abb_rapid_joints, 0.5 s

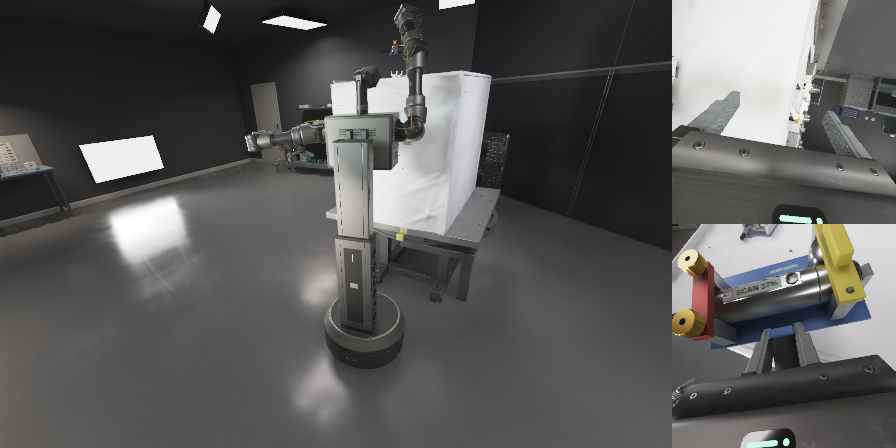R joints 163 -1 -131 35 -75 55 -61, 555 -146 983, 77 21 -60, 26 -97 0, 28. L joints 102 116 -107 118 -29 20 70, 397 529 388, 77 -44 -45, 50 87 0, 110. Torso joints 942. Base. Camera -1432 -469 746, 83 37 -41, 38 -92 -6
T_ROB_R: MoveAbsJ [163.5,-0.6,-131.2,35.5,-74.5,55.4,-61.0], vmax, fine, tool0;
T_ROB_R: g_MoveTo 27.9;
T_ROB_L: MoveAbsJ [102.1,116.0,-107.0,118.3,-29.5,20.0,70.1], vmax, fine, tool0;
T_ROB_L: g_MoveTo 109.8;
Set_torso [942.1];
Set_base [0.0,0.0,0.0];

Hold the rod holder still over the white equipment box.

T_ROB_R: MoveAbsJ [163.7,0.1,-128.8,35.9,-75.1,52.9,-60.8], vmax, fine, tool0;
T_ROB_R: g_MoveTo 0.2;
T_ROB_L: MoveAbsJ [102.1,116.2,-106.9,118.4,-29.5,20.1,70.0], vmax, fine, tool0;
Set_base [0.1,0.0,0.0];
